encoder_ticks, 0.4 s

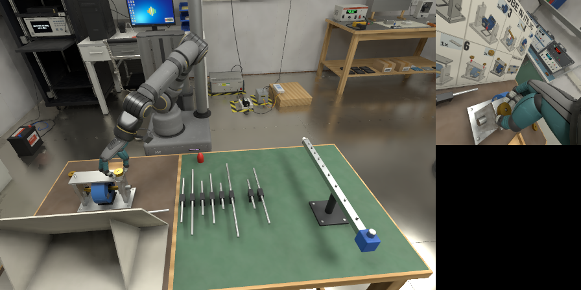R joints 104 -37 84 119 16 38 39, 446 -109 131, 0 0 -100, 48 -88 0, 25, tips 12 21 104, 19 57 105, 4 60 105. Torso joints 486. Base. Camera 1022 160 637, -80 5 -60, 8 100 -2
3230,1625,3003,3406,2226,2484,2496,25,12,21,104,19,57,105,4,60,105,486,0,0,2048

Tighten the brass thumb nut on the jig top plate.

3223,1629,2998,3409,2226,2482,2489,36,12,15,104,19,63,105,4,64,105,486,0,0,2048
